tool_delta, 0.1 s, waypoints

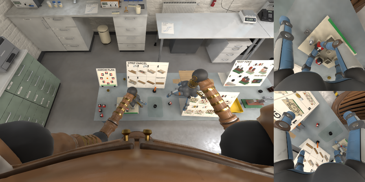R 361 809 364, 0 100 0, -100 0 0, 195, tips 0 -110 179, 109 0 179, 0 109 179, -109 0 179. L -37 1058 388, 0 100 1, 0 1 -100, 18, tips 0 18 178, 124 0 174, 0 -19 178, -115 0 177. Base. Head 0 63. Camera 1105, 0 89 45, 100 0 0

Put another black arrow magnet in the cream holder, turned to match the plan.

R500500500500500500500 L500500502499500500485t500487492i503500498m500523486r500500500 B500500499 E497500
